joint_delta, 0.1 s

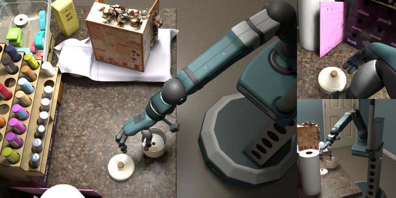R joints -79 30 83 20 35, 168 694 108, -29 31 -91, 62 78 7, 53, tips 15 13 125, 21 81 126, 4 80 126. Torso joints 538. Camera -120 896 1157, 33 -30 -90, -68 -73 -1

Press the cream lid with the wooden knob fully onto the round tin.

R498575417481491496t500502500i500497500m500498500
